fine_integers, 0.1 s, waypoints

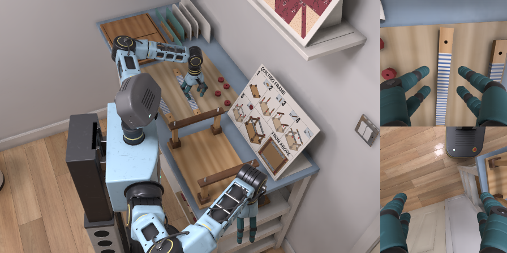R 360 -249 1138, 0 0 -100, 0 100 0, 112, tips 19 -66 131, 19 66 131, -19 66 131, -19 -66 131. L 311 524 911, 0 -1 -100, -96 -28 0, 44, tips 19 30 131, 19 -30 131, -19 -30 131, -19 30 131. Base. Camera 123 -807 2259, 8 64 -76, 99 -11 1
36009,-24941,113768,12,-31397,-20,11170,1860,-6586,13115,1857,6571,13121,-1857,6571,13121,-1857,-6571,13121,31122,52438,91114,25059,-18750,137,4372,1864,2990,13125,1857,-3001,13100,-1857,-3010,13096,-1857,3015,13102,0,0,0

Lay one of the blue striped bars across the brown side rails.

36011,-24964,113773,12,-31403,-21,11170,1860,-6583,13117,1857,6567,13123,-1857,6567,13123,-1857,-6567,13123,31173,52690,89943,24594,-19491,149,4433,1864,2966,13077,1857,-3037,13106,-1857,-3035,13101,-1857,3079,13102,29,-59,2
